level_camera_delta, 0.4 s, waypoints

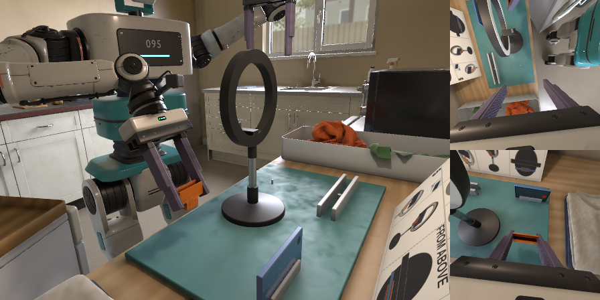R -74 230 472, 41 86 -30, -59 0 -81, 59. L 117 -33 778, 0 100 0, -81 0 59, 100. Base. Camera 1161, -1 29 96, 100 4 0

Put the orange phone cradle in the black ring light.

R518358566500500500490 L500500500500500500500
